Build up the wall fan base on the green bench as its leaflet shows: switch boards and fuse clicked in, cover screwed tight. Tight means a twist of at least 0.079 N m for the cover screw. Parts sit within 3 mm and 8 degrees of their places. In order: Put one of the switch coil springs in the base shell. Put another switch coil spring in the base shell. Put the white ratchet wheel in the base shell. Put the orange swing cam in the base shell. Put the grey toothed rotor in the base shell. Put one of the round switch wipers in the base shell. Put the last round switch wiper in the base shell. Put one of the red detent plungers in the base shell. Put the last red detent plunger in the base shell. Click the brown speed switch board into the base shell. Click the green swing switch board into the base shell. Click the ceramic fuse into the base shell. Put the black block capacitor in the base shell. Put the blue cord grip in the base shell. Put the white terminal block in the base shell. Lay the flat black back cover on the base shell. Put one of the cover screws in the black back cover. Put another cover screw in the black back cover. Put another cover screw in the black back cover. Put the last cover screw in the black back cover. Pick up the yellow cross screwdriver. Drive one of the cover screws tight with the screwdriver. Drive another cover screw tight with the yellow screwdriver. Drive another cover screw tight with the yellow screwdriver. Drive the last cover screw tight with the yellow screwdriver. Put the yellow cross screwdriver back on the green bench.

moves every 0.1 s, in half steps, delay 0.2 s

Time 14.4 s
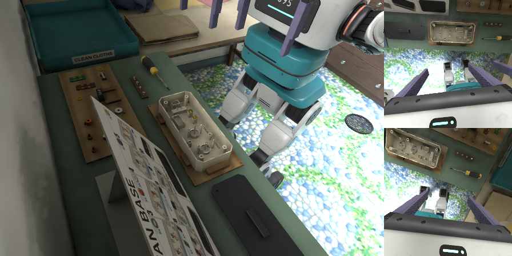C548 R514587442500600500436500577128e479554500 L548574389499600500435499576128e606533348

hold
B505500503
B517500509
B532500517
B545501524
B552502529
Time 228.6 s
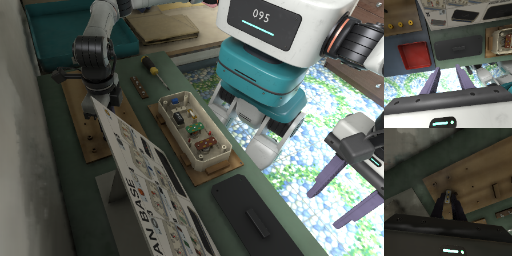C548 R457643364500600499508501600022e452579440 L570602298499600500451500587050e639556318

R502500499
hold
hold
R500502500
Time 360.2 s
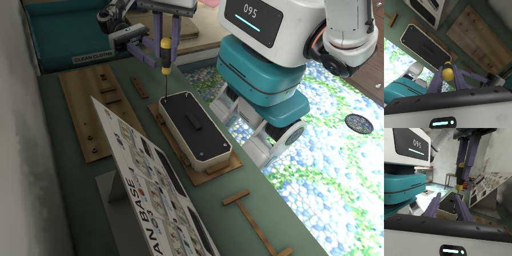C548 R489611414575507434434500425044e468582524 L492596397499600500402499521029e554516355

L500504500
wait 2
L500506500
hold
L500508500
hold
L500508500500512500500
L500508500500536500500
L500508500500552500500
L499508498502556499500
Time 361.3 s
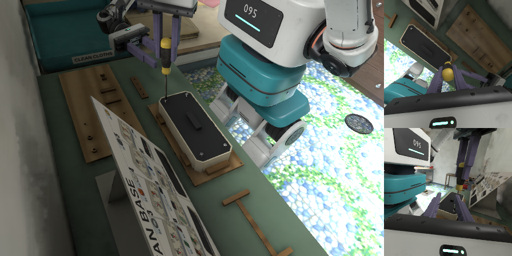C548 R489611414575507434434500425044e468582524 L492596397499600500403499525029e554516355

L499508498502558499500
L500508500500558500500
L500508500500558500500
L500508500500558500500
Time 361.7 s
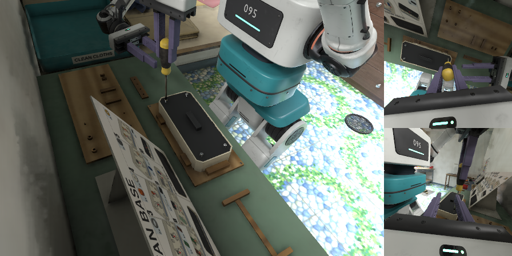C548 R489611414575507434434500425044e468582524 L492597397499600500421499561029e551520351

L500508500500556500500
L500508500500556500500
L499508498502558499500
L499508498502558499500
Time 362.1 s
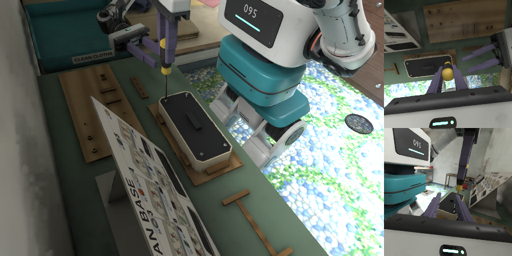C548 R489611414575507434434500425044e468582524 L492597397499600500454500589029e549524348

L500508500500558500500
L500508500500558500500
L502508499500558500500
L499508498502558499500
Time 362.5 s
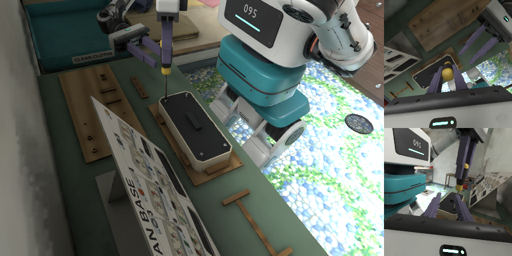C548 R489611414575507434433500425044e468582524 L492597397500600500496500600029e547529345

L499508498502558499500
L502508499500556500500
L500508500500556500500
L502508499500558500500
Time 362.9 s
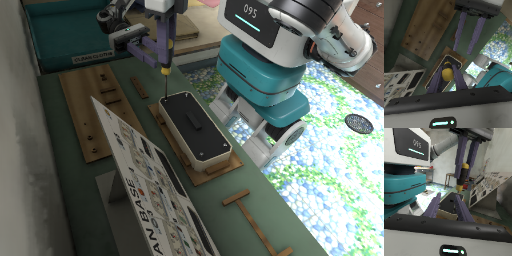C548 R489611414575507434433500425044e468582524 L493597397500600501543499590029e545534343

L502508499500558500500
L502508499500558500500
L498508501499558498500
L498508501499558498500
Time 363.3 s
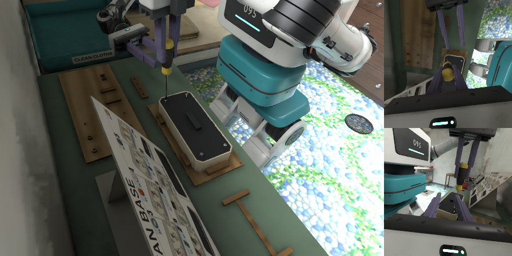C548 R489611414575507434434500425044e468582524 L493597397500600500574500568029e543537342

L502508499500558500500
L500508497502558499500
L500508497502558499500
L498508501499558498500
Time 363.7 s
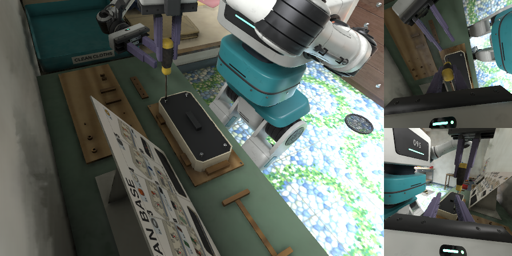C548 R489611414575507434434500425044e468582524 L493597397500600500595500530029e542540341

L498508501499556498500
L502508499500556500500
L502508499500558500500
L502508499500558500500
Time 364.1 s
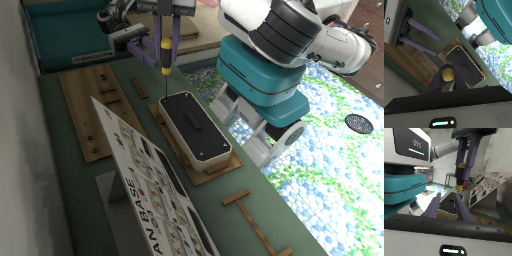C548 R489611414575507434434500425044e468582524 L493597397501600499599499488029e540544341

L498508501499558498500
L497508500500558497500
L500508497502558499500
L502508499500558500500
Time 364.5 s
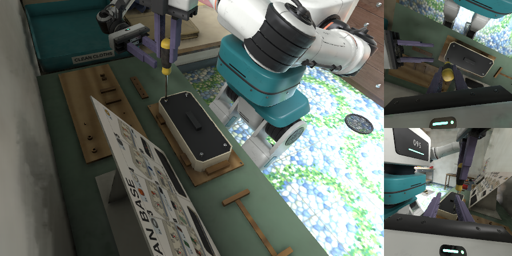C548 R489611414575507434434500425044e468582524 L493597396500600499585499447029e539547341

L500508500500558500500
L498508501499558498500
L502508499500558500500
L502508499500556500500
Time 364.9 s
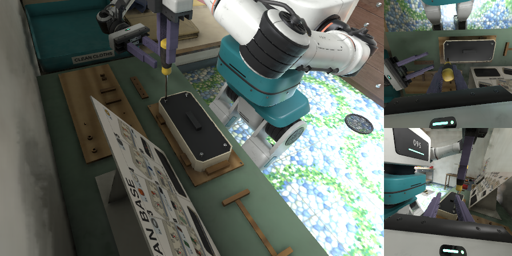C548 R489611414575507434434500425044e468582524 L492597396500600499554499416029e538550341

L502508499500556500500
L498508501499558498500
L498508501499558498500
L500508497502558499500
